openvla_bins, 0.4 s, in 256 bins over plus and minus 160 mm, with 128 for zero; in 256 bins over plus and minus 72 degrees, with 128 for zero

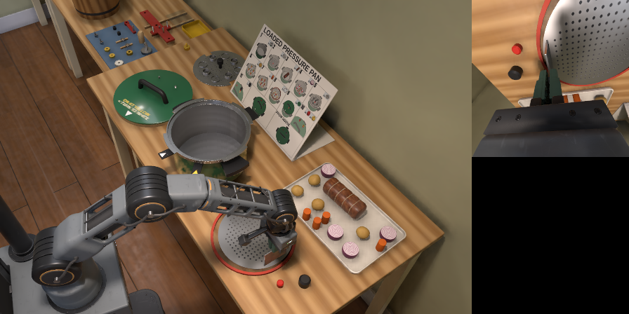R 114 246 1294, 1 64 77, -55 -64 54, 4. Base. Camera 1254, 0 -64 -77

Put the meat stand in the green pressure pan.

126 121 119 128 128 128 0 128 128 128
